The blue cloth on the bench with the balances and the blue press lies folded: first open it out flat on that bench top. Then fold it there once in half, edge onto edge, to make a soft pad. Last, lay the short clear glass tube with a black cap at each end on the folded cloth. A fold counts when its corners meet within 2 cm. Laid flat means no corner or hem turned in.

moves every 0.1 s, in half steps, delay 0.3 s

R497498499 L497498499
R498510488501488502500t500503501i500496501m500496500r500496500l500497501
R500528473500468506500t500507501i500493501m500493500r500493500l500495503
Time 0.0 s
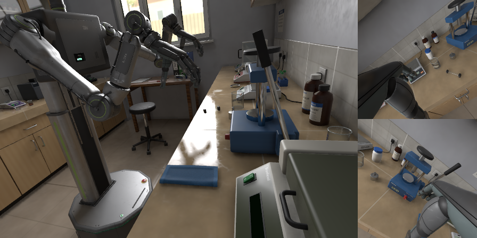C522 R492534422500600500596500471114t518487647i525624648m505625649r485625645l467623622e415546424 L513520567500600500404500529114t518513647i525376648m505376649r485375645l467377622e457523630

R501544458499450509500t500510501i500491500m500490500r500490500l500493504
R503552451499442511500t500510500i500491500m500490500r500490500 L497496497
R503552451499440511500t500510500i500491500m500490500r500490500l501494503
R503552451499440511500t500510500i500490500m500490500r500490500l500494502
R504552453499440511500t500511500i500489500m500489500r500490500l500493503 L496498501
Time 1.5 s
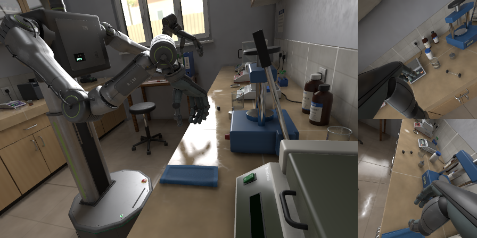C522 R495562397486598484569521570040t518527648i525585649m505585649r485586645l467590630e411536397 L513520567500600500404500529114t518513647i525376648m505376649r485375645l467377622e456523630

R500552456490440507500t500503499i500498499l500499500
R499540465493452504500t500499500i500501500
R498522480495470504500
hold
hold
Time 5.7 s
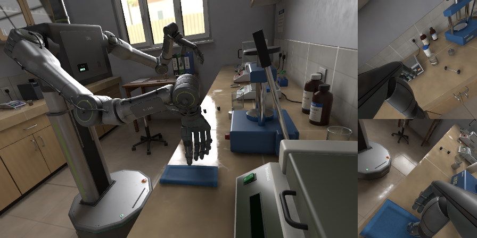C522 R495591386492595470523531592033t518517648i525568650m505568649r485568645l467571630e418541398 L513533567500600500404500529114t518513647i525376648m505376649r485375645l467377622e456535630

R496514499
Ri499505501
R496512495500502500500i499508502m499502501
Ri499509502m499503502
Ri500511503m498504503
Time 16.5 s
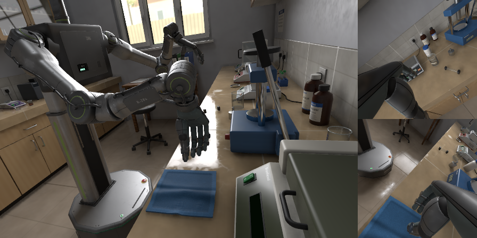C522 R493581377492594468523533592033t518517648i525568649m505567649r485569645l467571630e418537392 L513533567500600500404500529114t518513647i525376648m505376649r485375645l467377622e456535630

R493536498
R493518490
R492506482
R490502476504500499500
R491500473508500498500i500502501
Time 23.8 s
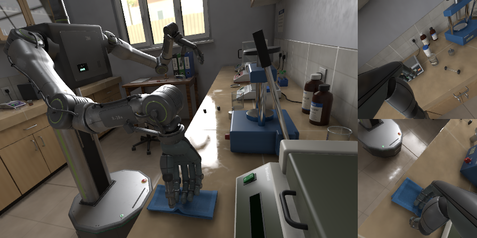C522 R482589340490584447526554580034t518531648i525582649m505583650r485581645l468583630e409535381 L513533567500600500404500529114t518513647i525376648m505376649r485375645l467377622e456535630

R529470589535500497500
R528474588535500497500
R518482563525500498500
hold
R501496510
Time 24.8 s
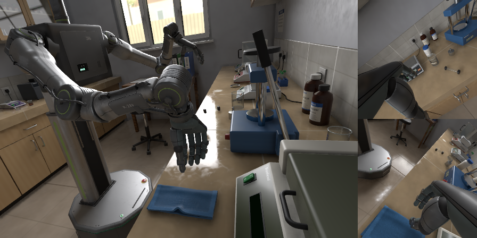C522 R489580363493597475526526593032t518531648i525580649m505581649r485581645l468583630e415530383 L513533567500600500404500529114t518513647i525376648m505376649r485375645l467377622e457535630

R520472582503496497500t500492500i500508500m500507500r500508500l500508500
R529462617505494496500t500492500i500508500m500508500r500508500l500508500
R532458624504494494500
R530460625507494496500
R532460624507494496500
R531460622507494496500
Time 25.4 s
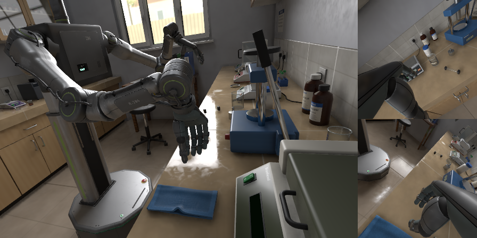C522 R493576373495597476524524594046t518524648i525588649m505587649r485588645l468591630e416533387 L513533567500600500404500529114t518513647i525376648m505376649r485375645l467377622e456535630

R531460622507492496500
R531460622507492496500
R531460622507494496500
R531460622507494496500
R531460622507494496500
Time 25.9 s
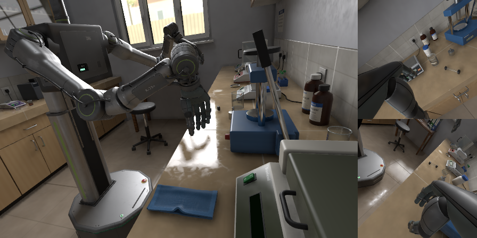C522 R500568400499598480521520596049t518522648i525589649m505590649r485590645l468592630e423537400 L513533567500600500404500529114t518513647i525376648m505376649r485375645l467377622e457535630

R531458622506494494500
R531460622507494496500
R531460622507494496500
R530460621507492496500
R530460621507492496500
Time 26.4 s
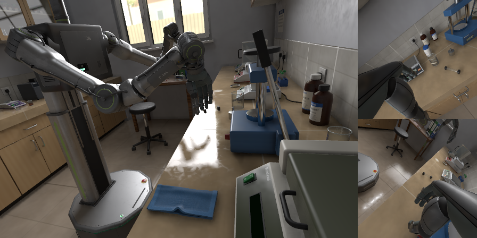C522 R508560427503599484516515597049t518522648i525589649m505590649r485590645l468592630e431536415 L513533567500600500404500529114t518513647i525376648m505376649r485375645l467377622e457535630

R530460621506492494500
R531460622506494494500
R531460622507494496500
R529460623507494496500
R531458622507492496500
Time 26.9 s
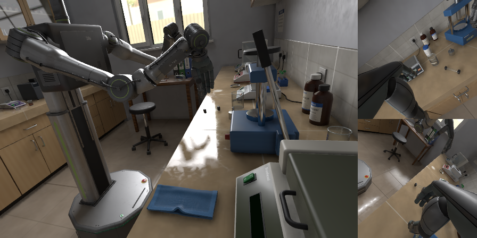C522 R515552454507599489512510599049t518522648i525589649m505590649r485590645l468592630e438531431 L513533567500600500404500529114t518513647i525376648m505376649r485375645l467377622e457535630

R530460621506492494500
R530458621506494494500
R528460621506494494500
R530458621507494496500
R530460619507494496500
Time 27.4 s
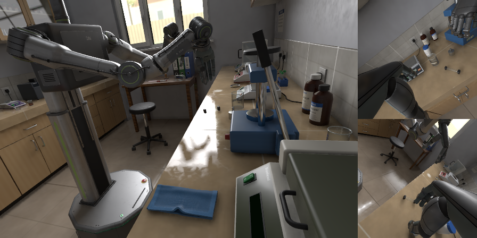C522 R523544480510599494507506600049t518522648i525589649m505590649r485590645l468592630e444520447 L513533567500600500404500529114t518513647i525376648m505376649r485375645l467377622e457535630

R528462613507494496500
R517472581
hold
R498492507503500497500
hold
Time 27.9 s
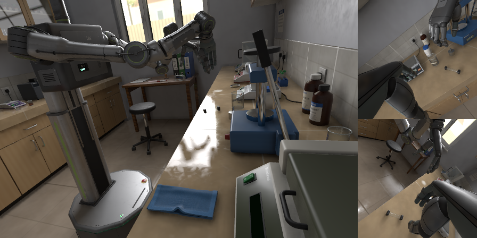C522 R530536507512599498502502600049t518522648i525589649m505590649r485590645l468592630e449502461 L513533567500600500404500529114t518513647i525376648m505376649r485375645l467377622e457535630

hold
hold
R494504500 L496502501
R494512500e501500504 L496512501e499518496
R493526498e503514503 L497526499e501532496
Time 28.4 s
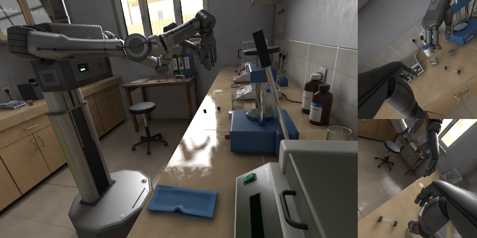C522 R532534512513599500501500600049t518522648i525589649m505590649r485590645l468592630e450498464 L513533567500600500404500529114t518513647i525376648m505376649r485375645l467377622e457535630

R495538497e503528503 L497538497e503546495
R495550497e503538503 L499550496e501556496
R495560497e501546504 L497560499e496564495
R493562498e501548504 L497562499e494566496
R493556498e501544504 L496556499e497562497
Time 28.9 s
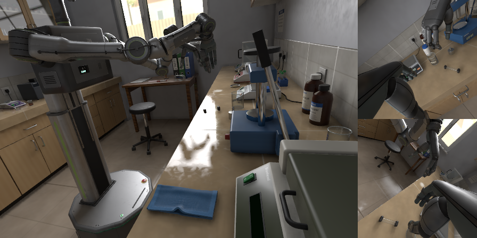C522 R532538512514599500501500600049t518522648i525589649m505590649r485590645l468592630e450501464 L513537567500600500404500529114t518513647i525376648m505376649r485375645l467377622e457539630

R494550500e501540504 L497550499e499556496
R493546498e503536503 L497546499e501552497
R493548498e501538504 L497548499e499554496
R495548497e503536501 L497546499e499552496
R495546497e503536503 L497546499e501552496
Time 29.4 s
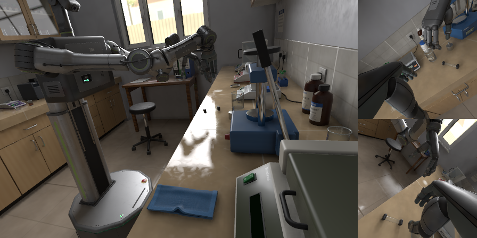C522 R532551512513599500501500600049t518522648i525589649m505590649r485590645l468592630e449514464 L513550567500600500404500529114t518513647i525376648m505376649r485375645l467377622e456552630

R496546499e503536503 L497546499e501552497
R494548500e503540503 L497548499e501556497
R493550498e501542504 L497550499e501556497
R493550498e501542502 L497550499e501556497
R495550497e501542502 L497550499e499556498
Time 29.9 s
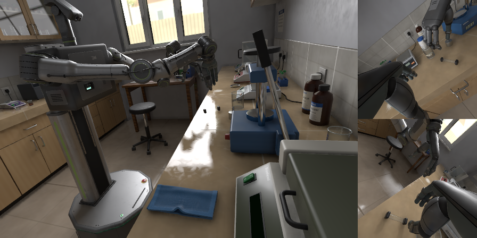C522 R532562512514599500501500600049t518522648i525589649m505590649r485590645l468592630e449524464 L513560567500600500404500529114t518513647i525376648m505376649r485375645l467377622e456563630

R495550497e503540501 L496550499e499556498
R495548497e503540501 L496548499e501554497
R493550498e501542502 L497550499e501556497
R494548500e501540504 L497548499e501554496
R494542500e503536503 L497542499e503550497
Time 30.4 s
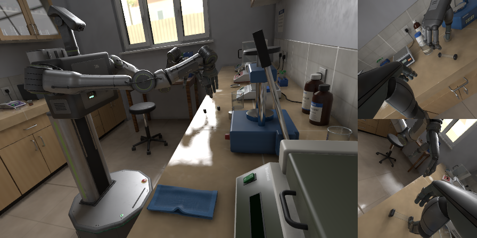C522 R532573512514599500501500600049t518522648i525589649m505590649r485590645l468592630e450535464 L513572567500600500404500529114t518513647i525376648m505376649r485375645l467377622e456574630

R496530499e503528503 L497530499e508540498
R495516497 L497516499
hold
hold
hold
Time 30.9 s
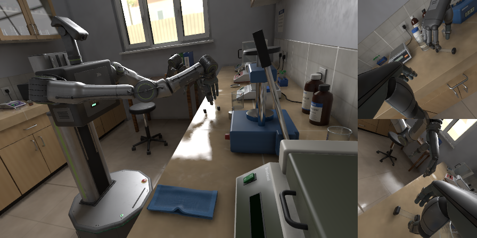C522 R532583512513599500501500600049t518522648i525589649m505590649r485590645l468592630e450546464 L513582567500600500404500529114t518513647i525376648m505376649r485375645l467377622e456584630

hold
hold
R495526504t500502500r500499500l500501500
R495550510500502500500t500505500i500496500m500496500r500496500l500497500
R493566511t500506500m500495500r500495500
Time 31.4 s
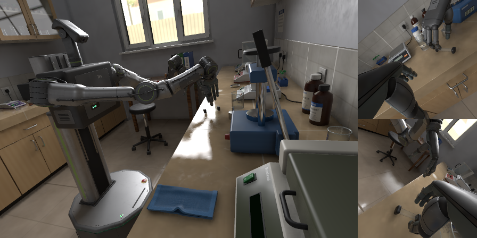C522 R532584512514599500501500600049t518522648i525589649m505590649r485590645l468592630e450547464 L513583567500600500404500529114t518513647i525376648m505376649r485375645l467377622e457585630

R496556506i500496500m500495500r500495500l500496500
R494534500t500504500i500496500m500495500r500495500l500496500
Rt500503500i500496500m500495500r500495500l500496500
Rt500503500i500496500m500495500r500495500l500496500
Rt500504500i500496500m500495500r500495500l500495500
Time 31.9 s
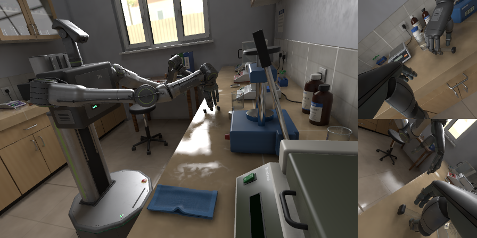C522 R532593514513599500502500600039t518528648i525585649m505585649r485585645l467589630e449551466 L513583567500600500404500529114t518513647i525376648m505376649r485375645l467377622e457585630

Rt500504500i500496500m500495500r500495500l500495500
Rt500504500i500496500m500495500r500495500l500495500
Rt500504500i500496500m500495500r500495500l500494500
Rt500504500i500495500m500495500r500495500l500494500
Rt500504500i500495500m500495500r500495500l500494500
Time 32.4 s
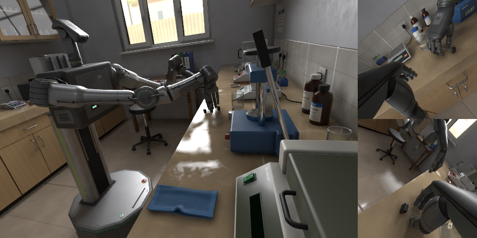C522 R532595514513599500502500600027t518533648i525579649m505577649r485577645l467582630e448553466 L513583567500600500404500529114t518513647i525376648m505376649r485375645l467377622e457585630

Rt499500500i500495500m500495500r500495500l500494500
Rt500499500i500495500m500501500r500495500l500494500
Ri500495500r500501500l500494500
Ri500495500r500502500l500494500
Rt500502500i500498500m500499500r500499500l500497500
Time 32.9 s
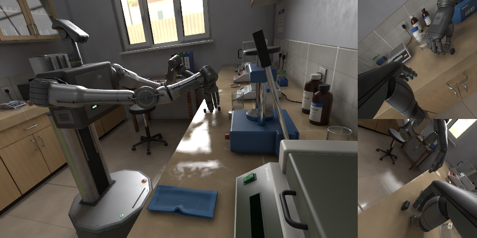C522 R532595514513599500502500600017t518536648i525572649m505570650r485570645l467572630e448553466 L513583567500600500404500529114t518513647i525376648m505376649r485375645l467377622e457585630

Rt500508498i500498499m500497499r500499499l501500500
Rt501513497i500496498m500496499r500498499
Rt501515495i500493497r500498499
Rt501514496m500497499r500499500
Ri499491497m500496498r500499500
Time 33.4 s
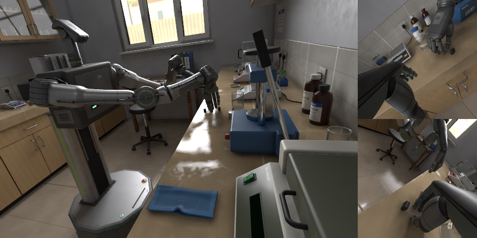C522 R532595514513599500502500600016t518536648i525568650m505570649r485568645l467565630e448552466 L513583567500600500404500529114t518513647i525376648m505376649r485375645l467377622e457585630

R493488490
R488472475499502498500r500498499
R482458451499504498500
R474454424500506500500
R469458403500508500500
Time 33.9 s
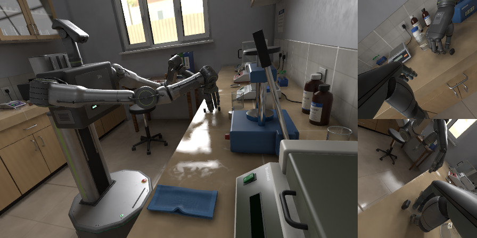C522 R532595513513599500502500600013t518538648i525569649m504570649r485568645l468566630e448553466 L513583567500600500404500529114t518513647i525376648m505376649r485375645l467377622e457585630

R464466388501510502500
R461472380501510502500
R460476376501510502500
R462480374500510500500
R461486372498510501500
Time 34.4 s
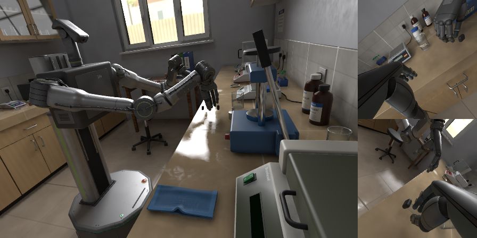C522 R527587498514599499507500600012t518539648i525569649m504569649r485567644l468566630e446564455 L513583567500600500404500529114t518513647i525376648m505376649r485375645l467377622e457585630

R460492370499510503500
R460496370499510503500
R462498369501510502500
R461500372501510502500
R461502372501510502500
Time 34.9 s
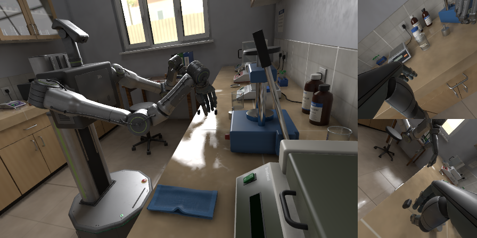C522 R519583471514599498515500599012t518539648i525569649m504569649r485567644l468566630e442574438 L513583567500600500404500529114t518513647i525376648m505376649r485375645l467377622e457585630

R461502372498510501500
R461502372498510501500
R461500372500510500500
R461500372501510502500
R461500372500510500500
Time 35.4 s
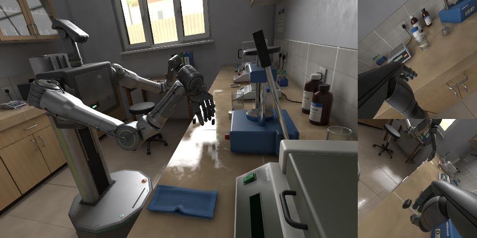C522 R511584444514599497522500598012t518539648i525569649m504569649r485567644l468566630e436579417 L513583567500600500404500529114t518513647i525376648m505376649r485375645l467377622e457585630

R461502372500510500500
R461502372500510500500t500512497i500491497
R461502372498510501500
R461500372498510501500
R461500372498510501500
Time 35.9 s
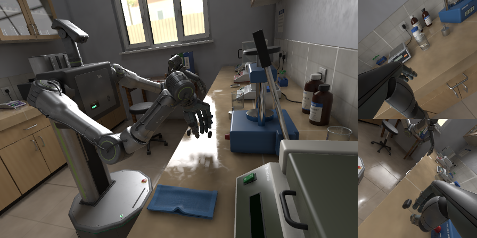C522 R503584416514599496529500596012t518539648i525569649m504569649r485567644l468566630e426579396 L513583567500600500404500529114t518513647i525376648m505376649r485375645l467377622e457585630

R461500372500510500500
R461502372500510500500
R462500374500510500500
R462500374500510500500
R462500374498510501500
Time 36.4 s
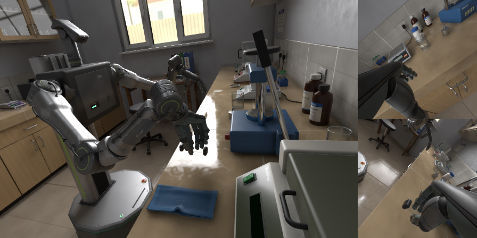C522 R495585389513599495536500593013t518538648i525568649m504569649r485567644l468566630e414575379 L513583567500600500404500529114t518513647i525376648m505376649r485375645l467377622e456585630

R462502374498510501500
R462502374498510501500
R467500397498510501500
R480498437
R490496476
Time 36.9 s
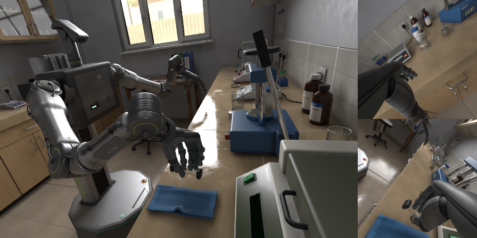C522 R488585362512599495543500590013t518538648i525568649m504569649r485567644l468566630e404567366 L513583567500600500404500529114t518513647i525376648m505376649r485375645l467377622e457585630

hold
R499496503t499508498i499493498m501497499r501500500
hold
hold
Rt500509498
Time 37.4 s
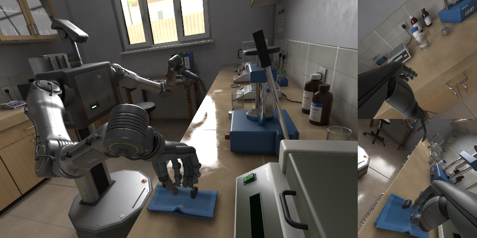C522 R483586348512599494547500588013t518538648i525568649m504569649r485567644l468566630e401563362 L513583567500600500404500529114t518513647i525376648m505376649r485375645l467377622e457585630

R501496504
hold
hold
hold
hold
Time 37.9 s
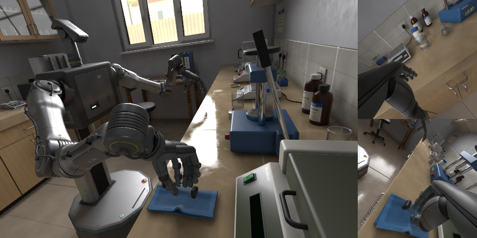C522 R484586348512599493547500588013t518537648i525568649m505569649r486567644l468566630e401563362 L513583567500600500404500529114t518513647i525376648m505376649r485375645l467377622e457585630

R496516501
R496532501
R496540501
R498532501
R498518501
Rt501510497i500494498m500498499r499500500
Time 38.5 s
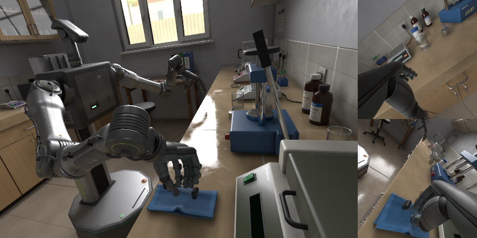C522 R484588348512599493547500588013t518537648i525568649m505569649r486567644l468566630e401564362 L513583567500600500404500529114t518513647i525376648m505376649r485375645l467377622e457585630

Rt501511497m500497499r499501500l500499500
hold
hold
Rt501509498i499497499m500499500r500502501l499502500
Rt500499499i500507500m500508500r500510501l500508501
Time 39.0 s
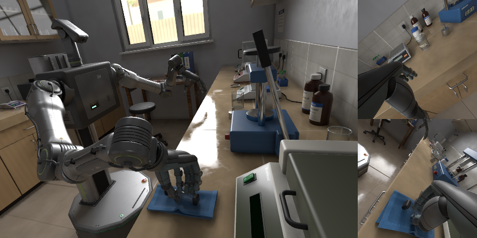C522 R484592348512599493547500588013t518538648i525568649m505569649r485568644l468566630e400566363 L513583567500600500404500529114t518513647i525376648m505376649r485375645l467377622e457585630

Rt500488500i500513500m500510500r500518501l498521500
Rt500483500i500516500m500516500r501514500l500522500
Ri500515500m500514501r500511500l500515499
Rm500509500r500506500l501508499
Rt500498500
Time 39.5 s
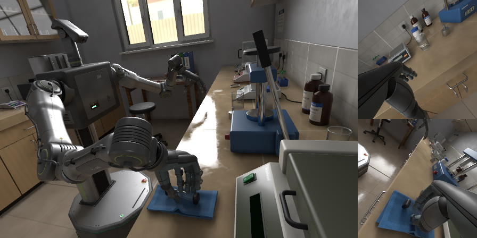C522 R484593348512599493547500588022t518535648i525575649m505576649r485578645l467576631e400566363 L513583567500600500404500529114t518513647i525376648m505376649r485375645l467377622e457585630

hold
hold
hold
hold
hold
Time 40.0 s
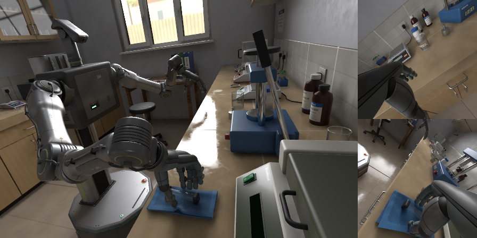C522 R484592348512599493547500588050t518521648i525590649m505590649r485590645l467593630e400566363 L513583567500600500404500529114t518513647i525376648m505376649r485375645l467377622e457585630

R498492501
R498478501
R497460503
R492444507499500498500
R485432511499500496500
R476422516496500493500
R467414523495500491500
R457410529493500490500
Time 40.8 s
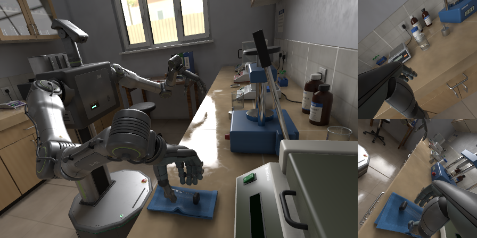C522 R484587348512599493547500588050t518521648i525590649m505590649r485590645l467593630e401564362 L513583567500600500404500529114t518513647i525376648m505376649r485375645l467377622e457585630

R450410535492500488500
R445408539492500488500
R452424534494500489500
R469454521
R486482509
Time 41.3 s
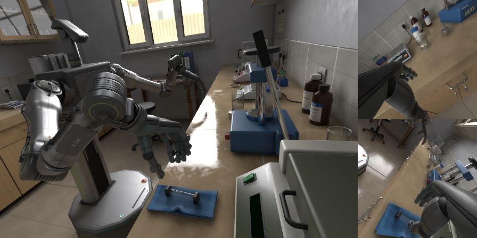C522 R477570353518598488547502588050t518521648i525590649m505590649r485590645l467593630e393561357 L513583567500600500404500529114t518513647i525376648m505376649r485375645l467377622e457585630

hold
hold
hold
hold
hold
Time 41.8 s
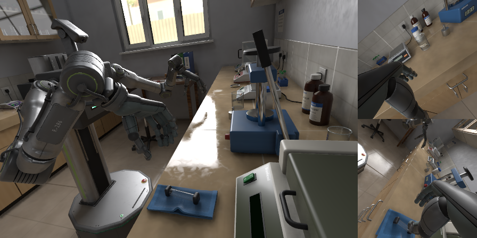C522 R471560357523596486547502588050t518521648i525590649m505590649r485590645l467593630e387558353 L513583567500600500404500529114t518513647i525376648m505376649r485375645l467377622e457585630

hold
hold
hold
hold
hold
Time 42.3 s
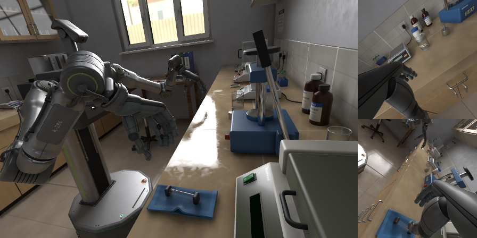C522 R471560357523596486547502588050t518521648i525590649m505590649r485590645l467593630e387558353 L513583567500600500404500529114t518513647i525376648m505376649r485375645l467377622e457585630

hold
hold
hold
hold
hold
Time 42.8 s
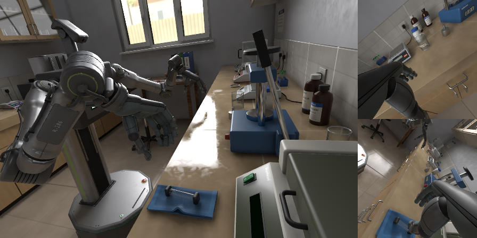C522 R471560357523596486547502588050t518521648i525590649m505590649r485590645l467593630e387558353 L513583567500600500404500529114t518513647i525376648m505376649r485375645l467377622e457585630

done
